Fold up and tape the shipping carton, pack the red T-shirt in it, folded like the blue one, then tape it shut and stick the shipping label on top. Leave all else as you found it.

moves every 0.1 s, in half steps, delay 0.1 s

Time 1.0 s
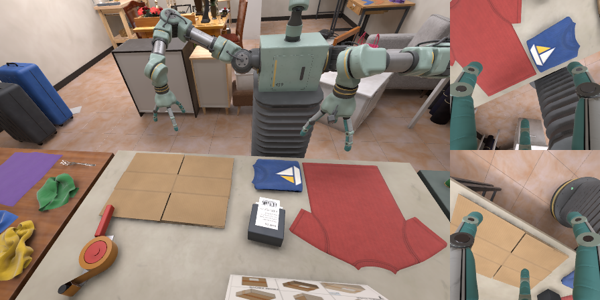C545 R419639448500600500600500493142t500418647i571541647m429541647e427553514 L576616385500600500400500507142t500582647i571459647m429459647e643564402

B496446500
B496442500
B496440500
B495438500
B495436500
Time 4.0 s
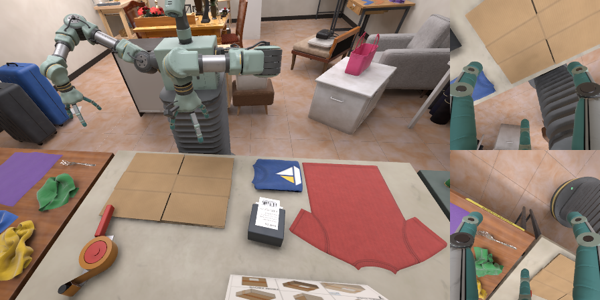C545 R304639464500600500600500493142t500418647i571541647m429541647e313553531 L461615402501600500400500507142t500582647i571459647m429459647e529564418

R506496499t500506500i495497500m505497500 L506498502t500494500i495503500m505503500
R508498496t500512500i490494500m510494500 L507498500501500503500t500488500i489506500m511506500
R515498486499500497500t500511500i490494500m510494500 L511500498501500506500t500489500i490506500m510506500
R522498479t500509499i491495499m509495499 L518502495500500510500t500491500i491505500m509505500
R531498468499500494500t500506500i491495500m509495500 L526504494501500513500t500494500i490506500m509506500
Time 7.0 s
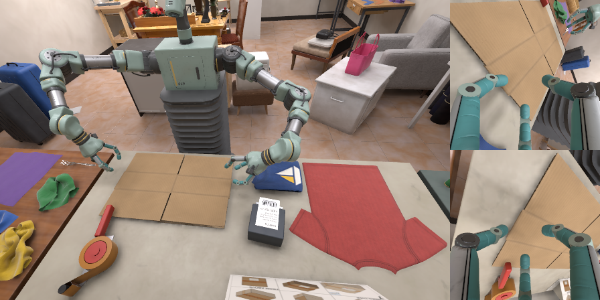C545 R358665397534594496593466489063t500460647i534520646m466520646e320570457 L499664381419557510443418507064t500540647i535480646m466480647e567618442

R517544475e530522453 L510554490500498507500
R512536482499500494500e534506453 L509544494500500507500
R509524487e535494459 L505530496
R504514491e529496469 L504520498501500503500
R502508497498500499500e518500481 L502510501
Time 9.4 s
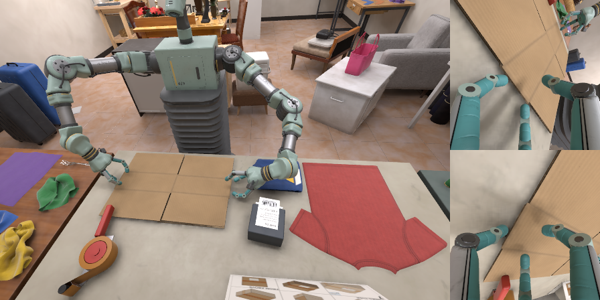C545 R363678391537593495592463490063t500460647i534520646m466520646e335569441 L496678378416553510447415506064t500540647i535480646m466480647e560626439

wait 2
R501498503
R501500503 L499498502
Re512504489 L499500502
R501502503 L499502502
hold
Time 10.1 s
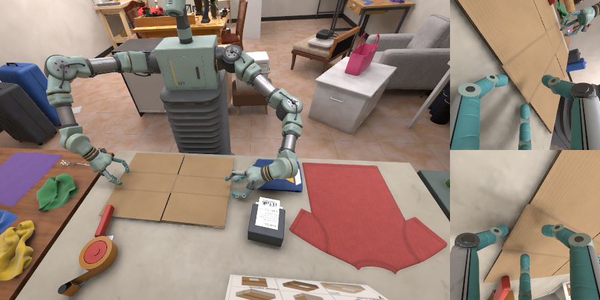C545 R363678392537593496592463490063t500460647i534520646m466520646e336569441 L496679378416553510447415506064t500540647i535480646m466480647e560626439

R499502502e515502488 L501500503
Re516500487 L501500503
R501500503 L501502503
R501500503 L499502502
L498502503
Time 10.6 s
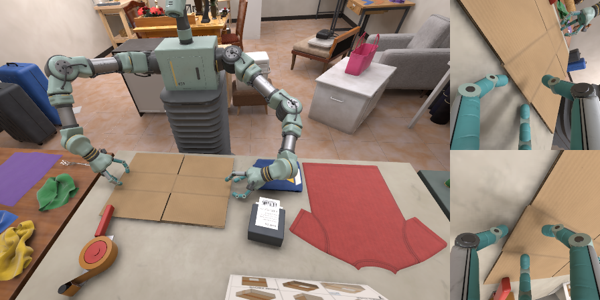C545 R363679392537593495592463490063t500460647i534520646m466520646e338568439 L497679378416553510447415506064t500540647i535480646m466480647e560627439

R499500504 L498502503
hold
L501500503
R501498503
hold
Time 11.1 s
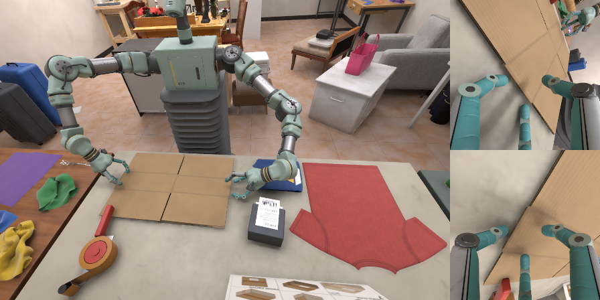C545 R363680392537593495592463490063t500460647i534520646m466520646e338568439 L496680378416553510447415506064t500540647i535480646m466480647e560627439

hold
R501480503
R498462503e494482513
R496434502e485468526
R492416504e477460538
R491404503e476456542
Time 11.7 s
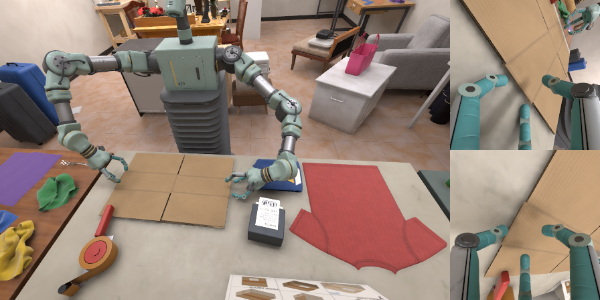C545 R362671392537593495592463490063t500460647i534520646m466520646e336563443 L496681378416553510447415506064t500540647i535480646m466480647e560627439

R489404505e476460542
R491418503e484468535
R492436504e488478525
R496460502e494490513
R499480502500500500500e498498503
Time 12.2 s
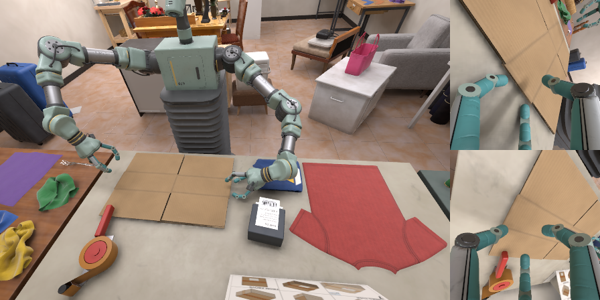C545 R361655392537593495592463490063t500460647i534520646m466520646e332555451 L496680378416553510447415506064t500540647i535480646m466480647e559627439

Re501504498
hold
hold
hold
R498496503
R495494504
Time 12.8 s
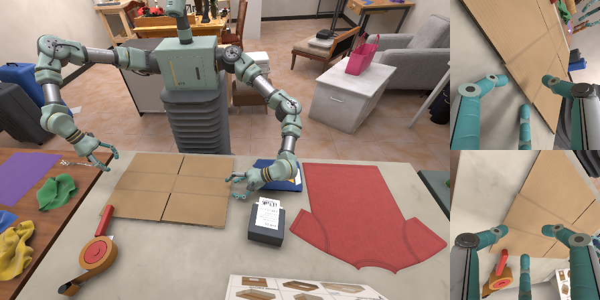C545 R360654392537593495592463490063t500460647i534520646m466520646e331555452 L496680378416553510447415506064t500540647i535480646m466480647e560627439

R487490505499502502500
R474484509497504501500
R464478514497506501500
R453472519497506501500
R443468524497508501500
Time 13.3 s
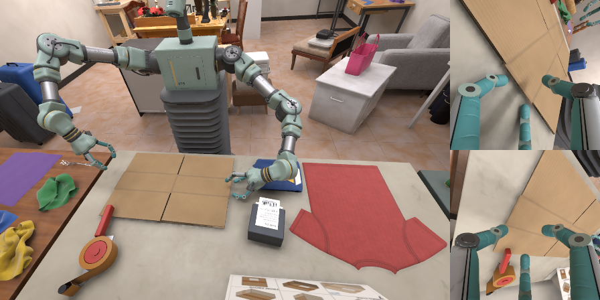C545 R356652394537593493592463488063t500460647i534520646m466520646e329554456 L496681378416553510447415506064t500540647i535480646m466480647e560627439

R434466530496510499500
R428464538496510499500
R424464545494510498500
R424464552495512497500e455504576
R425468558495512494500
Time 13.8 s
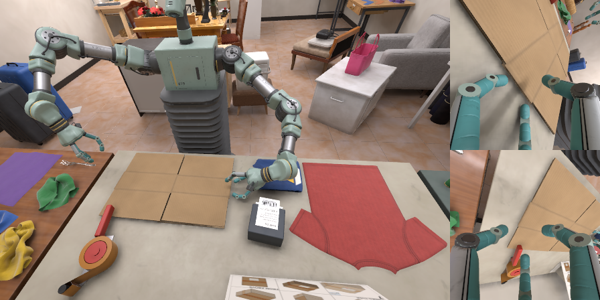C545 R343646399536592488591462484063t500460647i534520646m466520646e322552467 L496680378416553510447415506064t500540647i535480646m466480647e560627439

R429474565496512492500
R436484570495512489500
R445492574496510485500e456540589
R457502574495508482500e456554589
R470512572495506479500e459566586
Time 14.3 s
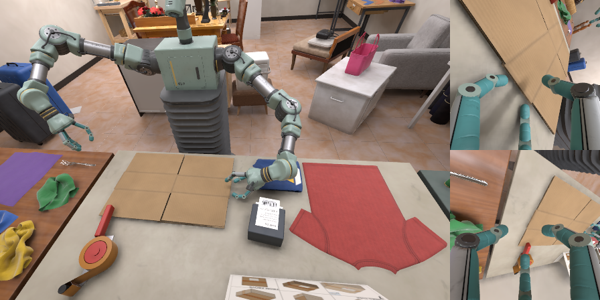C545 R326641414543588480585454477063t500460647i534520646m466520646e310558491 L496681378416553510447415506064t500540647i535480646m466480647e559628439

R487522566496504478500e462576578
R501530559497500476500e467586567
R511536551497498476500e472592556
R518542541500498478500e478596543
R521544529502500482500e484596530 L501498503
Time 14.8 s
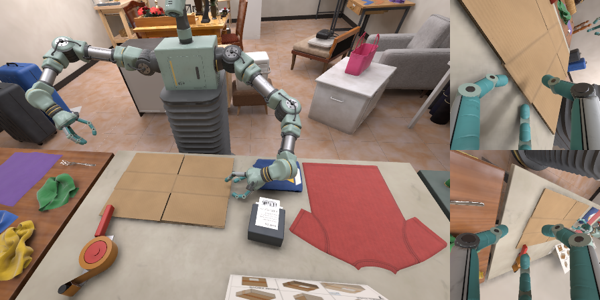C545 R324646425555580477577441477063t500460647i534520646m466520646e304572505 L496680378416553510447415506064t500540647i535480646m466480647e559627439

R522546517506500487500e489598517
R527548506507500490500e492598504 Le498504499
R532546495509498494500
R539546485508496496500e499594477
R546542475508494498500e503588463
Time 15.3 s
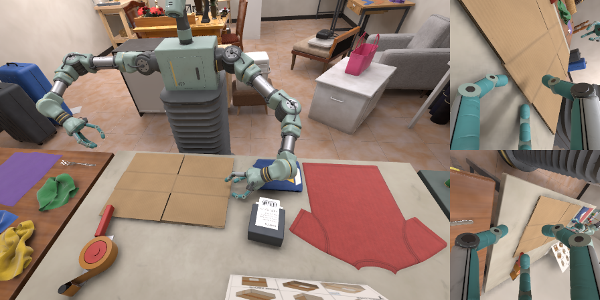C545 R329656429563575480571434475063t500460647i534520646m466520646e301591509 L496680378416553510447415506064t500540647i535480646m466480647e560628439

R552536466507492500500e508580450
R558530457508490503500e511572437
R560522451505488506500e515562432
R560514447504488508500e517550425
R560506444504488512500e520540421
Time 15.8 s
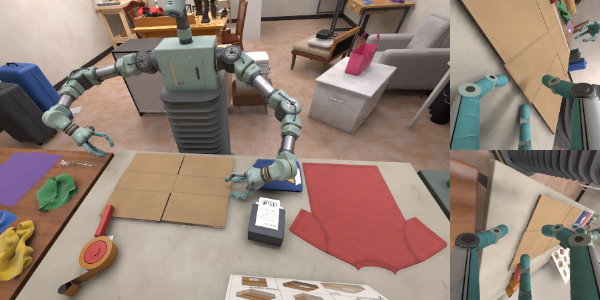C545 R340665421564576488572435475063t500460647i534520646m466520646e303607499 L496680378416553510447415506064t500540647i535480646m466480647e559627439

R557500442503488514500e522530418
R554494442502488516500e523520416
R551486443500490517500e525510418
R547482445500490517500e525502420
R543478447498490518500e525496425
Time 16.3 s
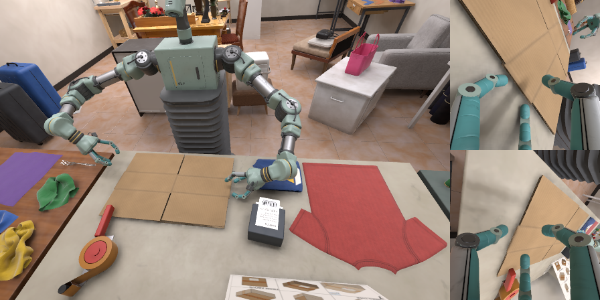C545 R351665409557582495580443481063t500460647i534520646m466520646e307613483 L496681378416553510447415506064t500540647i535480646m466480647e559627439

R538476451498492518500e526492430
R535474456496494519500e524488436
R530472460496494517500e522484443
R525476466496496517500
R520476470495496514500
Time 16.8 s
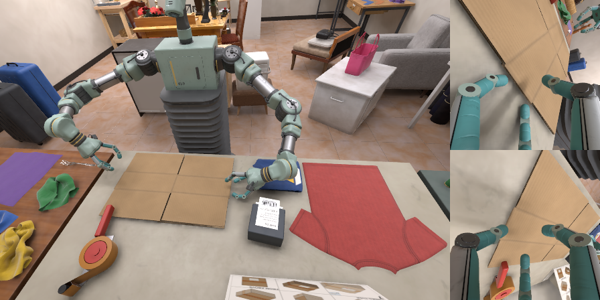C545 R360661397545589497588455487063t500460647i534520646m466520646e313610467 L496681378416553510447415506064t500540647i535480646m466480647e560628439

R517478475497498512500
R514480480498498511500
R509486487
R507490493498498503500
hold
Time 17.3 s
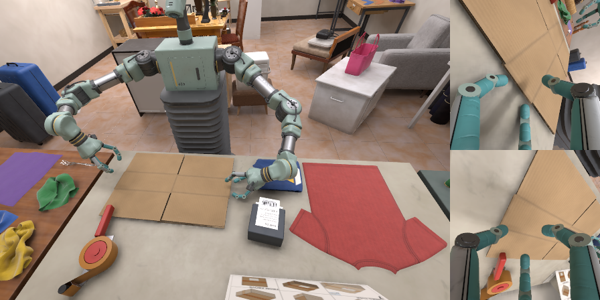C545 R363657392538593496592462489063t500460647i534520646m466520646e315608462 L496680378416553510447415506064t500540647i535480646m466480647e560628439

R502496501499500502500
hold
hold
hold
R501506503
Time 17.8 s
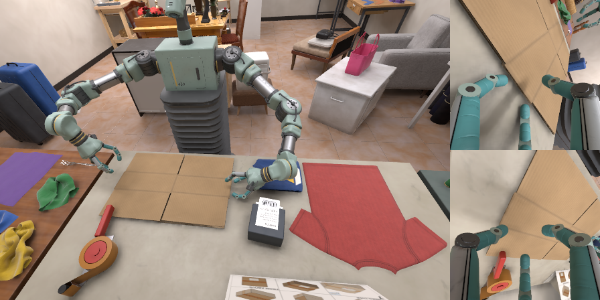C545 R363657392537593496592463489063t500460647i534520646m466520646e316608461 L496680378416553510447415506064t500540647i535480646m466480647e560628439

R501518503
R501536503
R501550503
R501560503
R502564501
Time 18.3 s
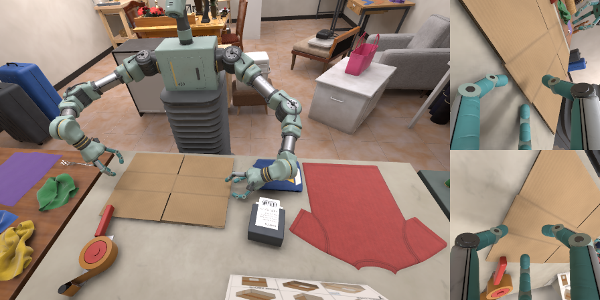C545 R363665392537593496592463489063t500460647i534520646m466520646e316612462 L496680378416553510447415506064t500540647i535480646m466480647e560628439

R502564501
R502562501
R501550503
R502538504
R501520503
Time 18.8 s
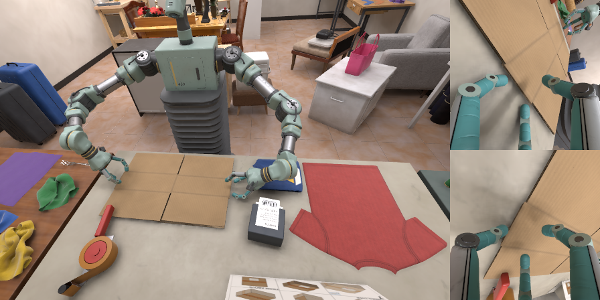C545 R363678392537593496592463489063t500460647i534520646m466520646e318617462 L496680378416553510447415506064t500540647i535480646m466480647e560628439

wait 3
R501498503
hold
R501500503
R501500503
R501502503
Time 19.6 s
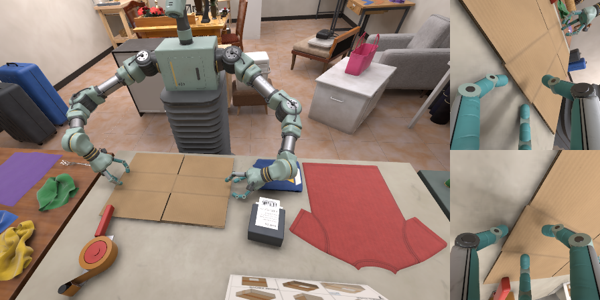C545 R363679392537593496592463489063t500460647i534520646m466520646e318618462 L496680378416553510447415506064t500540647i535480646m466480647e560628439

hold
R502502501
hold
R501502503
hold
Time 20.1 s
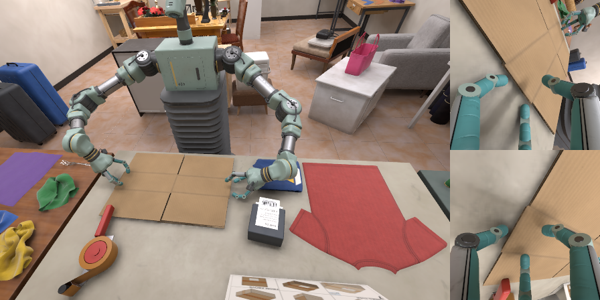C545 R363680392537593496592463489063t500460647i534520646m466520646e318618462 L496680378416553510447415506064t500540647i535480646m466480647e560628439

R501500503
R499500502
hold
R501500503
R502500501
R502502501
R501498503t500499500
hold
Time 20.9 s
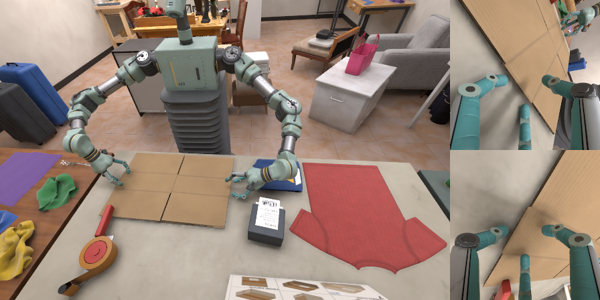C545 R363681392537593496592463489062t500461646i534520646m466520646e318619462 L496681378416553510447415506064t500540647i535480646m466480647e560628439

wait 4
Rt500498500
R502498501
L498498503
R504498501
L496498502
R504496501 L496496502
L496496502
R504498501 L495496504
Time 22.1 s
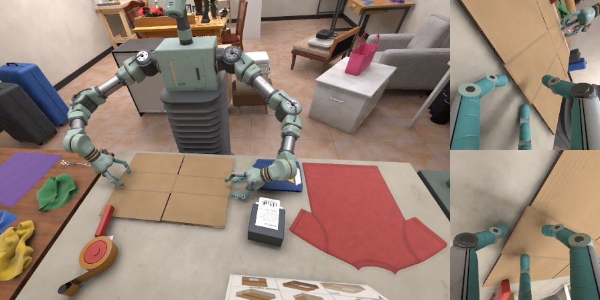C545 R364680392537593496592463489064t500459646i534520646m466520646e318619462 L496681378416553510447415506064t500540647i535480646m466480647e560628439

R505498503
R505498503t500500501
R503498502t500501501 L498498503
R503498502 L496498502
R504498501
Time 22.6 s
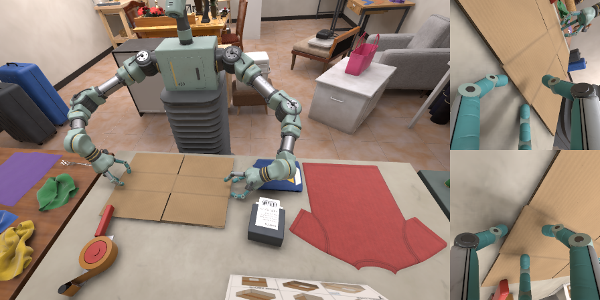C545 R364680392537593496592463489063t500460647i534520646m466520646e318619462 L495680379416553510447415506064t500540647i535480646m466480647e560628439

R504498501 L496496502
R504498501
Rt500500499 L496496502
R503498502
R503496502 L495498504
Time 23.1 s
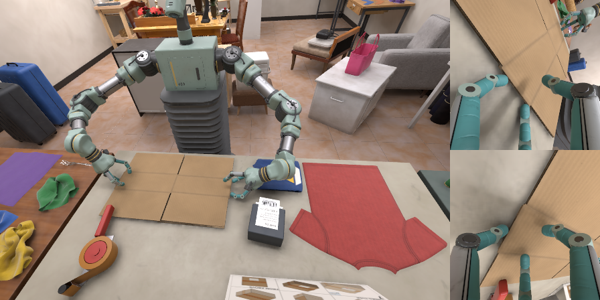C545 R365680392537593496592463489063t500460647i534520646m466520646e319619461 L495680379416553510447415506064t500540647i535480646m466480647e560628439

R504496501
R504496501 L495498504
L495498504
R503496502
R504498501 L493498503m500501500
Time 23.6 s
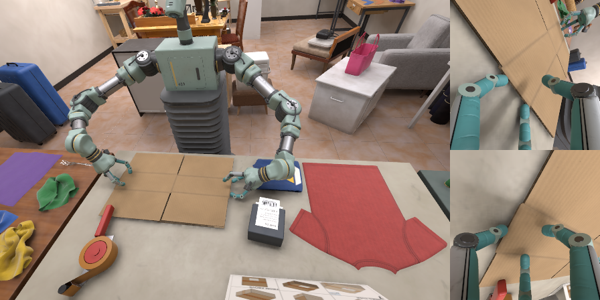C545 R366680392537593496592463489063t500459646i534520646m466520646e319619461 L494680379416553510447415506064t500540647i535480646m466479647e560628439

R501498503 L501498503
Rt500502500
R498498503
hold
Rt500502500 L499496502
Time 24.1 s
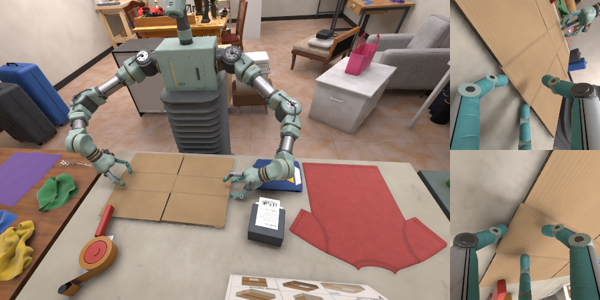C545 R366680392537593496592463489063t500459646i534520646m466520646e319619461 L494680379416553510447415506064t500540647i535480646m465480647e560628439

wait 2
R503498502t500502500 Lm500501500
hold
R506498502 L498496503
R506498502
R506498502t500503500
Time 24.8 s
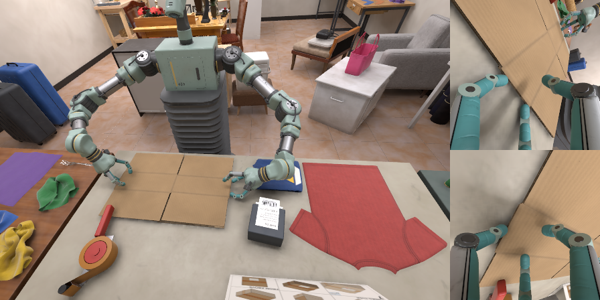C545 R366680392537593495592463489064t500459647i534520646m466520646e319619461 L494680379416553510447415506064t500540647i535480646m465480647e560628439

R506498502
R506498502
Lm500502500
Rt500505499
hold
Rt500506499 Li500501501
hold
L496496502
Rt500506499
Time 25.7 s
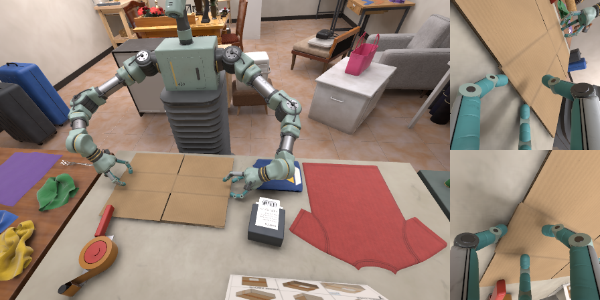C545 R366680392536593495592463489064t500459647i534520646m466520646e319619461 L494680379416554510447416506064t500540647i534480647m465480647e560628439

R505498503 L497498505
R505498506t500507499 L496498509
R505498511 L495498514
R506496516 L496498519i500501500m500503500
R507496522 L497498522
R506496526t500507499 L496496527
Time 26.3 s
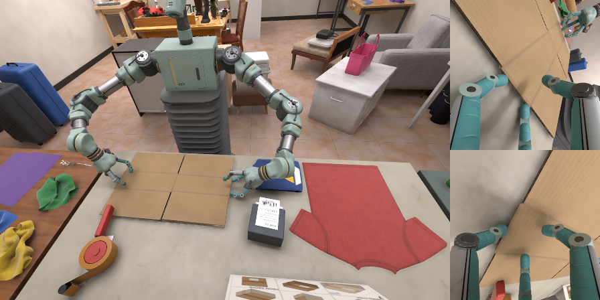C545 R366680393536593496592463489063t500459647i534520646m466520646e318619462 L494680380416554510447416506064t500540647i535480647m465480647e561628440

R508498527 L498496528
R507498529 L497496529
R505498528 L497498529
R505498528 L497498529
R508496527 L497498529
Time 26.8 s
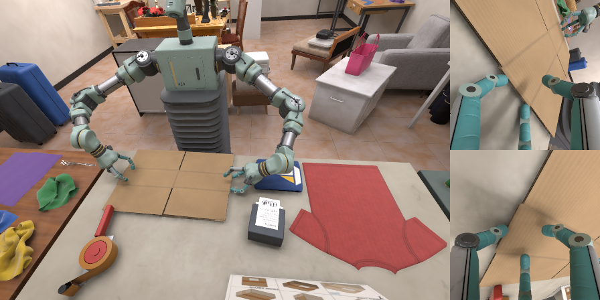C545 R367680398536593495592463489063t500460647i534520646m466520646e316619466 L495680385416554510447416506064t500540647i535480647m465480647e565628444

R507496529 L497496529
R508496527t500507498 L497496529i500502499
R508498527 L497496529
R508498524 L496496527
R507498522 L497498522i500502500m501504500
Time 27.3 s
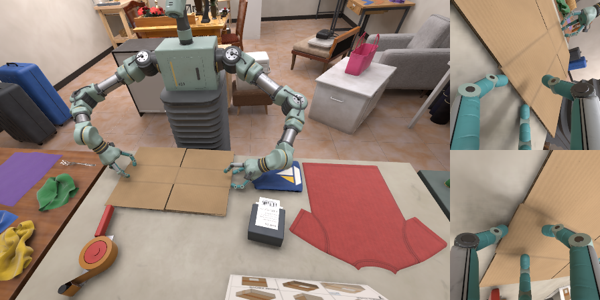C545 R367680404536593495592463489063t500460646i534520646m466520646e314619470 L495680391416554510446416506064t500540647i534480646m465479647e568628449

R506496516t500506499 L496498517
R505496513 L495498514
hold
hold
hold
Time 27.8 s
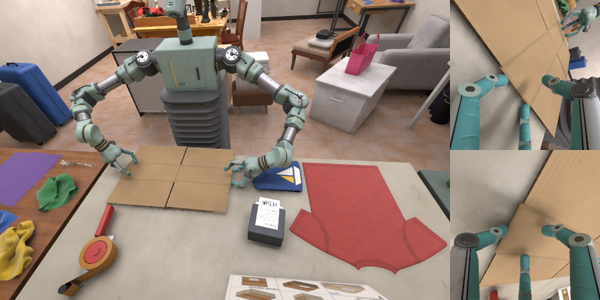C545 R367680406536593495592463489063t500460646i534520646m466520646e312618472 L495680394416554510447416506064t500540647i535480646m465480647e570627451

hold
Li500502501m501504500
R505496503499500497500
R503492502499500494500
R503488502498500492500
R503482502500498490500
R502480501498498489500
R502476501498500489500 Li499502500m500504500
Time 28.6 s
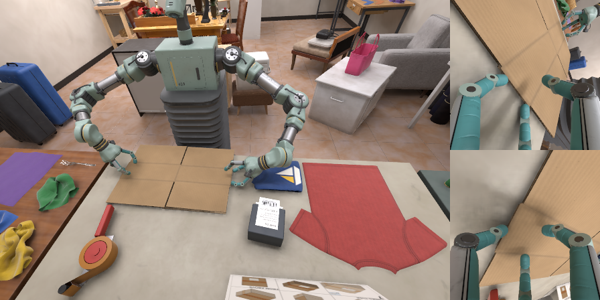C545 R367679407539592495591460489063t500460646i534520646m466520646e312618473 L495680394416554510447416506064t500540647i535480647m466480647e570627451

R502474501497500486500
R503472502498500484500
R503470502497500483500
R503472502498500484500
R503472502498500484500t500507499 Li499502499
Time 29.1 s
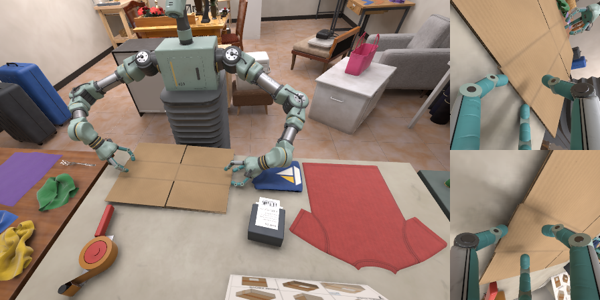C545 R367674407547588494587452490063t500460646i534520646m466520646e311617476 L495680394416554510447416506064t500540647i535480647m465480647e570627451

R502472501498500484500
R502472501497500483500
R503472502497498483500 Lm501505499
R504472501497498483500 Li500502500
R504474501497498483500
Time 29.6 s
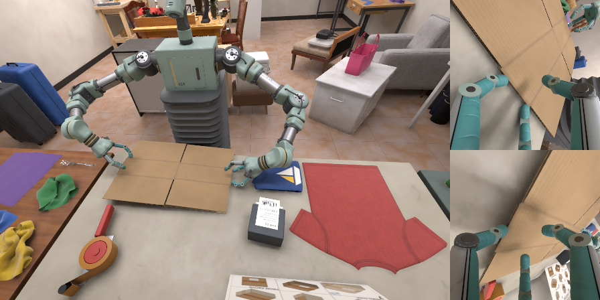C545 R366669407556582493582443490063t500460647i534520646m466520646e309616478 L495681394416554510446416506064t500540647i534480646m465480647e570627451

R504474501498500484500
R505474503498500484500
R505474503498500484500 Lm501505500
R505474503498500484500
R506476502497500486500
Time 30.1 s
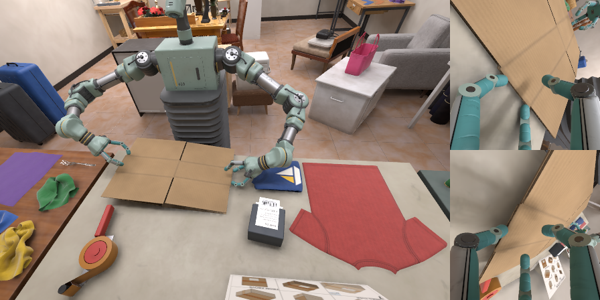C545 R366664407564576492576435491063t500460647i534520646m466520646e309615480 L495681394416554510446416506064t500540647i535480647m465480646e570627451

R506480502498500489500
R506484502498500489500 Li500503500
hold
R506492502
R506494502 Lm502506500
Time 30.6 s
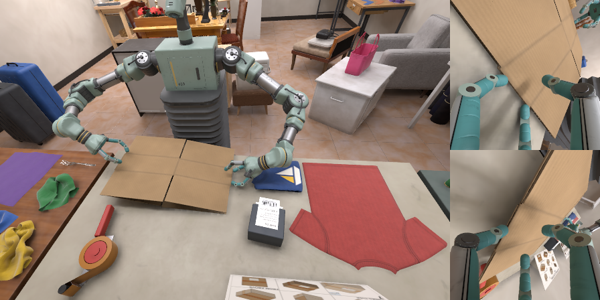C545 R366660407569571491571430492062t500461646i534520646m466520646e308615481 L495681394416554510446416506064t500540647i535480647m465480646e570627451

hold
Rt500506500
hold
Rt500505500 Lm501505500
hold
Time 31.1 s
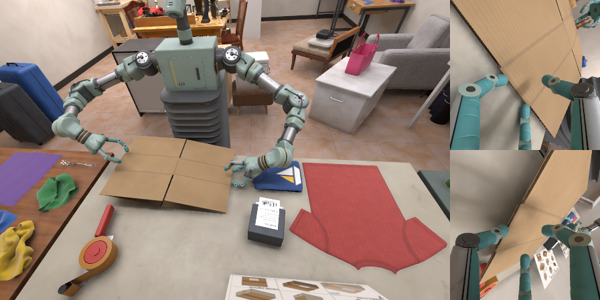C545 R366660406570571491571430492062t500461647i534520646m466520646e308615481 L495681394416554510446416506064t500540647i535480647m466480647e570627451

hold
R506496502
R508494503501498496500t500504499
R508490503
R509486501499500494500 Lm501504500
R511482502499500494500
R511480502499500494500 Li499503500
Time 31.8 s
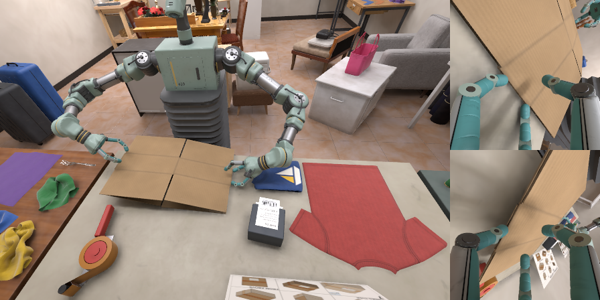C545 R367659406571570491570429492063t500460647i534520646m466520646e308615481 L495681394416554510446416506064t500540647i535480647m466480647e570627451

R513476502498500492500t500505499
R513472502498500492500
R516468501500500490500
R518464502500498490500
R519462501498498489500t500504499
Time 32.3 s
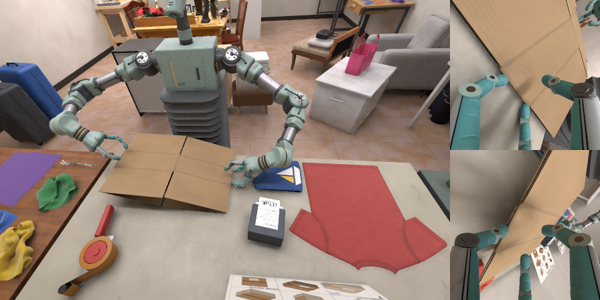C545 R368654406574567491567426492063t500461646i534520646m466520646e308614481 L495681394416554510446416506064t500540647i534480647m465480647e570627451

R517462500498500489500
R518462498498500489500
R518462498498500489500
R520462499498500489500t500502500 Lm501504499
R522464500500500490500
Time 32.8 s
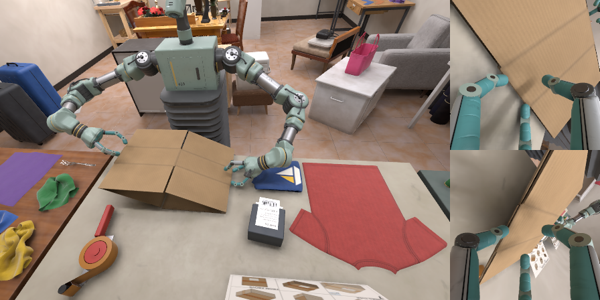C545 R371647406578562491562422493062t500462646i534520646m466520646e308613481 L495681394416554510447416506063t500540647i535480647m465481647e570627451

R522466500498500492500
R523466501500498490500t500502500 Li499503499
R523466501498498489500t500501500
R524468500498500489500 Li499502499
R526468501498500489500 Lm501503500
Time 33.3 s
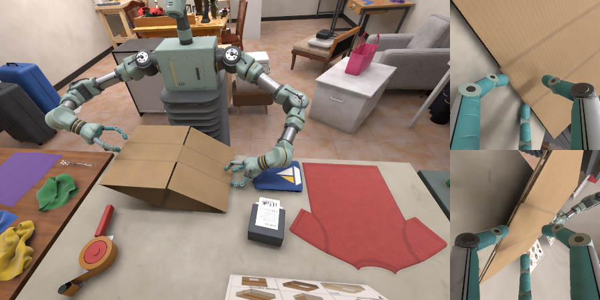C545 R375639406582557491557418494062t500461646i534520646m466520646e308613480 L495681394416554510447416506063t500540647i535481646m465481646e570627451

R527470499498500489500
R527470499498500489500
R530470499498500489500t500500501
R530470499500500490500t500499501 Li500502500
R530472499500498490500t500498501
